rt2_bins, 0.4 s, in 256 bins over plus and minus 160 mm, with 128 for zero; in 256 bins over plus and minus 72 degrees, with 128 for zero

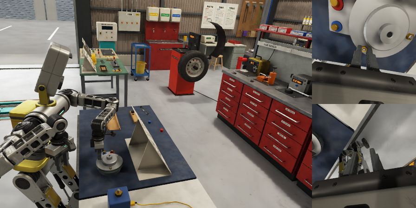R 263 -332 231, 0 0 -100, -35 -94 0, 29. L 335 -52 71, 0 0 -100, 32 -95 -1, 12. Base. Camera 657 -1073 886, -2 91 -41, 100 5 6

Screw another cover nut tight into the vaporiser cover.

0 128 128 128 128 128 128 187 128 128 127 128 128 97 233 128 128 128
